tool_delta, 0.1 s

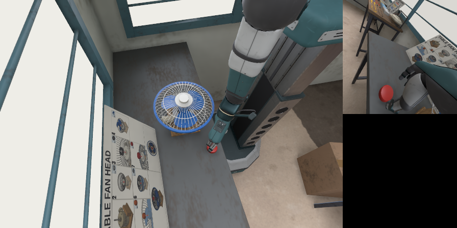R 157 709 274, 0 100 0, -59 0 -81, 43, tips 15 7 124, 16 86 125, 7 43 74. Camera 779, -3 86 51, 100 3 0

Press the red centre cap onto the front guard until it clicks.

R501500527500500499501t500500500i500501500m500501500
